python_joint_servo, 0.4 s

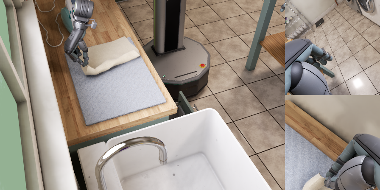R joints 19 54 68 32 -74 71, 613 -759 944, 16 22 -96, 23 -96 -18, 0, tips 18 46 149, 20 61 149, 7 54 74, -12 51 67, -26 50 61. L joints 32 13 97 9 -91 10, 729 265 1006, 0 0 -100, -100 0 0, 114, tips 18 13 147, 25 -124 148, 5 -124 149, -15 -125 145, -33 -123 122. Torso joints 869. Camera 1721 -848 1879, -64 21 -73, 34 94 -3
right.servo_j([0.328, 0.951, 1.184, 0.552, -1.293, 1.243])
right.gripper.move(0.000)
right.move_thumb(0.018, 0.046, 0.149)
right.move_index(0.020, 0.061, 0.149)
right.move_middle(0.007, 0.054, 0.074)
right.move_ring(-0.012, 0.051, 0.067)
right.move_little(-0.026, 0.050, 0.061)
left.servo_j([0.564, 0.227, 1.686, 0.166, -1.582, 0.178])
left.gripper.move(0.114)
left.move_thumb(0.018, 0.013, 0.147)
left.move_index(0.025, -0.124, 0.148)
left.move_middle(0.005, -0.124, 0.149)
left.move_ring(-0.015, -0.125, 0.145)
left.move_little(-0.033, -0.123, 0.122)
torso.move(0.869)

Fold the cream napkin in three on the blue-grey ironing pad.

right.servo_j([0.271, 0.996, 1.229, 0.641, -1.364, 1.327])
right.move_thumb(0.019, 0.058, 0.145)
right.move_index(0.022, 0.050, 0.146)
right.move_ring(-0.013, 0.051, 0.067)
